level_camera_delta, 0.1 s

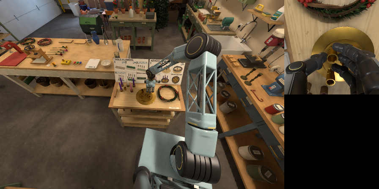R 88 881 665, 0 100 0, -4 0 -100, 22, tips 0 -22 175, 30 10 174, 0 24 178, -30 10 174. Camera 965, 0 83 56, 100 0 0

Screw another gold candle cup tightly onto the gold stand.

R501499498500547500486t500516494i500501501m500484495r500501501
